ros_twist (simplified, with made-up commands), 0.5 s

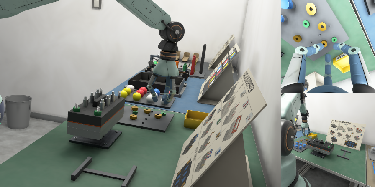R 588 228 79, -2 -1 -100, 99 16 -2, 31, tips 0 -23 147, 20 12 146, -20 11 147. Base. Camera 529 -1017 401, -2 97 -24, 99 4 10

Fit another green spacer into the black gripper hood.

twist: {linear: {x: 0.019, y: 0.038, z: -0.067}, angular: {x: 0.01, y: 0.00, z: 0.07}}
gripper: {position: 0.031}
thumb: {thumb_x: 0.000, thumb_y: 0.000, thumb_z: 0.000}
index: {index_x: 0.000, index_y: 0.000, index_z: 0.000}
middle: {middle_x: 0.000, middle_y: 0.000, middle_z: 0.000}
cmd_vel: {linear: {x: 0.000, y: 0.000}, angular: {z: 0.000}}
